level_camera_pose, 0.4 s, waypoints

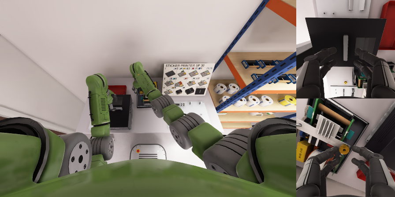R -71 711 483, 1 100 -1, -84 0 -54, 33, tips 18 -24 147, 18 24 147, -18 24 147, -18 -24 147. L -253 637 313, 0 100 0, 0 0 100, 46, tips 18 31 147, 18 -31 146, -18 -31 147, -18 31 146. Base. Head 0 60. Camera 824, 0 87 50, 100 0 0
R482678371501600499416500446033t500500500i500500500m500500500r500500500 L437659328500600500500500600046t500500500i500500500m500500500r500500500 B500500500 E500500

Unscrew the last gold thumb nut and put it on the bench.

R484678371501600499401500488033 L437659328500600500500500600047i500499500m500499500
